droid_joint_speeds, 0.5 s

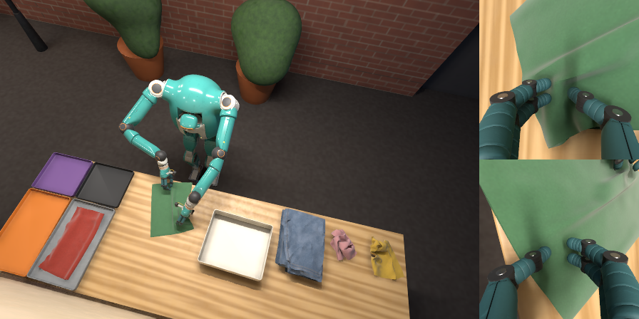R joints 62 41 -68 102 -140 61 -97, 515 -44 826, 49 27 -83, 87 -13 47, 20, tips 0 -19 145, 12 18 147, -12 18 146. L joints 74 20 -52 29 -102 48 -172, 714 105 826, 44 -34 -83, -88 -1 -47, 21, tips 0 20 145, 12 -18 147, -12 -18 147. Torso joints 487. Base. Camera 1099 491 2483, -48 -7 -87, -23 97 5

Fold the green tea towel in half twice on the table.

[-0.02, -0.07, 0.01, 0.06, -0.14, 0.18, 0.23, 0.80, 0.000, 0.000, 0.000, 0.000, 0.000, 0.000, 0.000, 0.000, 0.000, 0.01, -0.01, -0.01, 0.00, -0.01, 0.00, 0.02, 0.80, 0.000, 0.000, 0.000, 0.000, 0.000, 0.000, 0.000, 0.000, 0.000, 0.000, 0.000, 0.000, 0.000]
